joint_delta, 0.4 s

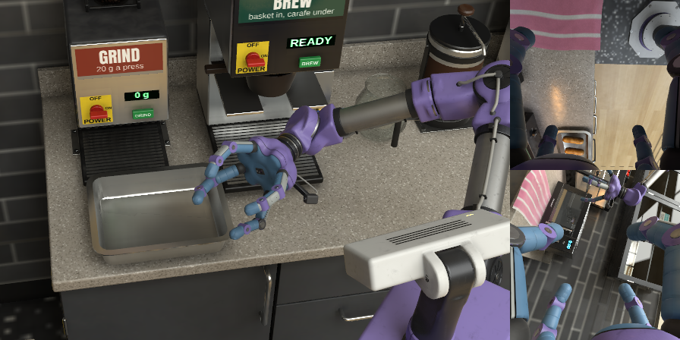R joints -19 113 114 6 71 66, 489 -215 358, 12 99 -4, 42 -2 91, 120, tips 0 -70 179, 70 0 179, 0 70 179, -70 0 179. L joints -5 133 120 -75 77 -88, 443 405 253, 0 0 -100, 0 -100 0, 195, tips 0 110 179, 110 0 179, 0 -110 179, -110 0 179. Camera -92 760 1498, 35 -65 -68, -85 -52 6

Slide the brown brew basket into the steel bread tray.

R448522489712606413499i500500500m500500500r500500500
